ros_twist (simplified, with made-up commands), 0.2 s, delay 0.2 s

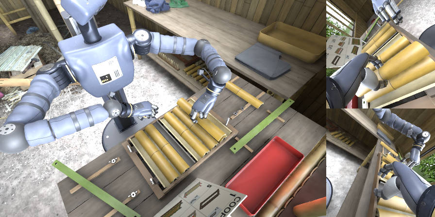R 361 66 871, 1 21 -98, 7 98 21, 43, tips 15 18 124, 24 75 125, 6 75 125, -10 40 66, -21 39 60. L 514 260 878, 9 0 -100, -8 100 0, 43, tips 15 -18 125, 24 -76 125, 6 -76 125, -10 -43 56, -22 -42 51. Base. Camera 840 -104 1552, -55 29 -79, 54 84 -7

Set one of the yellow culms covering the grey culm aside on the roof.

right_twist: {linear: {x: 0.000, y: 0.000, z: 0.000}, angular: {x: 0.00, y: 0.00, z: 0.00}}
right_gripper: {position: 0.043}
right_thumb: {thumb_x: 0.000, thumb_y: 0.000, thumb_z: 0.000}
right_index: {index_x: 0.000, index_y: 0.000, index_z: 0.000}
right_middle: {middle_x: 0.000, middle_y: 0.000, middle_z: 0.000}
right_ring: {ring_x: 0.000, ring_y: 0.000, ring_z: 0.000}
right_little: {little_x: 0.000, little_y: 0.000, little_z: 0.000}
left_twist: {linear: {x: -0.003, y: 0.006, z: -0.051}, angular: {x: 0.00, y: 0.00, z: 0.00}}
left_gripper: {position: 0.028}
left_thumb: {thumb_x: 0.000, thumb_y: 0.000, thumb_z: 0.000}
left_index: {index_x: 0.000, index_y: 0.000, index_z: 0.000}
left_middle: {middle_x: 0.000, middle_y: 0.000, middle_z: 0.000}
left_ring: {ring_x: 0.000, ring_y: 0.000, ring_z: 0.000}
left_little: {little_x: 0.000, little_y: 0.000, little_z: 0.000}
cmd_vel: {linear: {x: 0.000, y: 0.000}, angular: {z: 0.00}}
